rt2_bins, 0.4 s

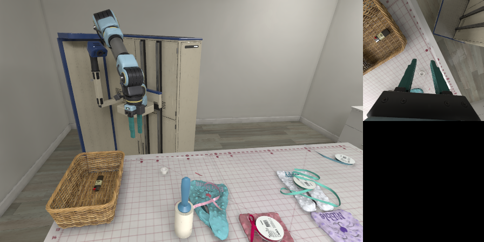R 493 -416 1080, 0 -1 -100, -16 99 0, 37. Camera 1071 -896 1482, -52 74 -42, 81 59 3

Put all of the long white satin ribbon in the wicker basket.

0 133 175 114 128 127 182 147
